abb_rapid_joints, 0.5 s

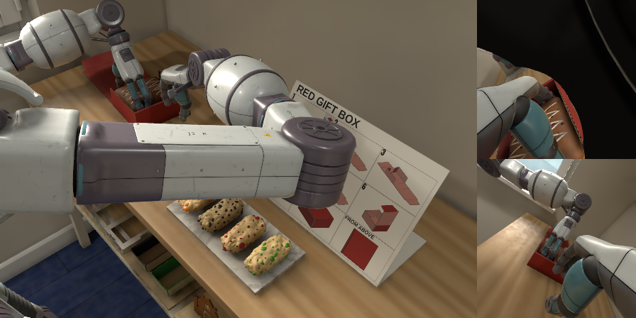R joints 82 41 -94 107 83 -34 -11, 592 46 137, 4 17 -98, 27 95 18, 49, tips 21 23 153, 30 93 154, 6 93 155. L joints 40 38 -29 85 84 -95 -80, 618 272 45, 0 0 -100, 24 97 0, 119, tips 21 21 149, 30 -133 152, 6 -128 155. Torso joints 565. Base. Camera -119 -759 938, 56 46 -68, 64 -77 0
T_ROB_R: MoveAbsJ [81.7,40.8,-93.5,107.1,82.5,-33.7,-10.8], vmax, fine, tool0;
T_ROB_R: g_MoveTo 49.3;
T_ROB_R: Set_thumb [21.4,23.0,153.1];
T_ROB_R: Set_index [29.9,92.5,154.2];
T_ROB_R: Set_middle [5.8,93.0,154.5];
T_ROB_L: MoveAbsJ [40.4,38.5,-28.6,84.8,83.6,-94.6,-80.4], vmax, fine, tool0;
T_ROB_L: g_MoveTo 119.0;
T_ROB_L: Set_thumb [21.5,20.7,148.7];
T_ROB_L: Set_index [30.3,-133.2,152.2];
T_ROB_L: Set_middle [5.7,-128.2,155.0];
Set_torso [564.8];
Set_base [0.0,0.0,0.0];

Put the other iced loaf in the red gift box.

T_ROB_R: g_MoveTo 49.6;
T_ROB_R: Set_thumb [21.5,23.3,153.1];
T_ROB_R: Set_index [30.0,92.6,154.1];
T_ROB_R: Set_middle [5.7,92.8,154.5];
T_ROB_L: MoveAbsJ [40.2,38.4,-28.7,84.7,83.3,-94.3,-80.7], vmax, fine, tool0;
T_ROB_L: g_MoveTo 117.7;
T_ROB_L: Set_thumb [21.1,17.8,148.7];
T_ROB_L: Set_index [30.0,-129.3,153.2];
T_ROB_L: Set_middle [5.7,-126.2,155.0];
Set_base [0.0,0.2,0.0];
